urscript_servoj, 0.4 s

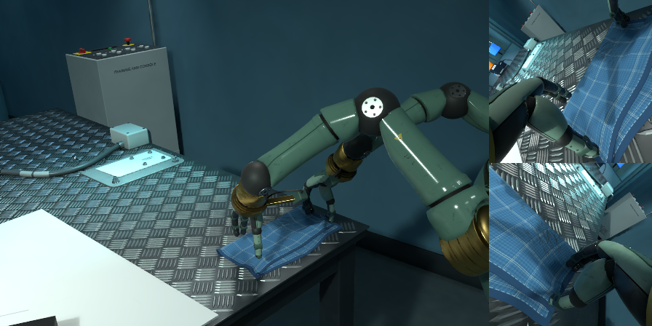R joints 117 -7 59 74 89 61 -95, 474 46 820, -3 0 -100, 100 -5 -3, 49, tips 13 9 105, 18 69 106, 3 71 106. L joints 135 -6 -36 93 -97 50 83, 476 253 842, 1 -1 -100, -93 36 -2, 79, tips 13 6 104, 18 -85 105, 3 -85 105. Torso joints 536. Camera -163 804 1344, 70 -61 -37, -67 -74 -7
servoj([2.0349, -0.1143, 1.0321, 1.2897, 1.5507, 1.0583, -1.6495]) # right
rq_move(100) # right
set_thumb([0.013, 0.009, 0.105]) # right
set_index([0.018, 0.069, 0.106]) # right
set_middle([0.003, 0.071, 0.106]) # right
servoj([2.3642, -0.0985, -0.6256, 1.6302, -1.6955, 0.8658, 1.4420]) # left
rq_move(6) # left
set_thumb([0.013, 0.006, 0.104]) # left
set_index([0.018, -0.085, 0.105]) # left
set_middle([0.003, -0.085, 0.105]) # left
set_torso([0.536])

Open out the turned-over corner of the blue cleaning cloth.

servoj([2.0331, -0.1235, 1.0019, 1.3316, 1.4944, 1.0325, -1.5707]) # right
rq_move(129) # right
set_thumb([0.013, 0.014, 0.105]) # right
set_index([0.018, 0.064, 0.106]) # right
set_middle([0.003, 0.066, 0.105]) # right
servoj([2.3287, -0.0798, -0.5828, 1.4972, -1.8090, 1.0234, 1.3493]) # left
rq_move(1) # left
set_thumb([0.012, 0.007, 0.104]) # left
set_middle([0.003, -0.086, 0.105]) # left
